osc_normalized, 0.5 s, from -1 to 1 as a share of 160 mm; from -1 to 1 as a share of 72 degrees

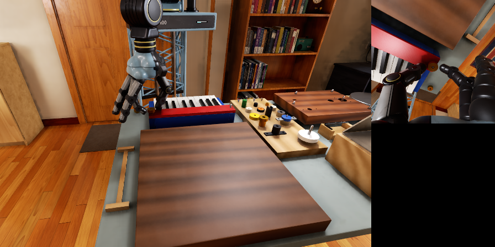R 553 -242 55, 0 0 -100, 16 -99 0, 32, tips 0 -29 175, 30 105 172, 0 26 178, -30 106 171. Camera 1136 -387 337, -78 37 -51, 42 91 1

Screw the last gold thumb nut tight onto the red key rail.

[-0.129, -0.016, 0.127, 0.000, 0.000, 0.049, 0.54, 0.000, 0.009, 0.000, 0.000, 0.060, -0.046, 0.000, 0.000, 0.000, 0.000, 0.042, -0.035]
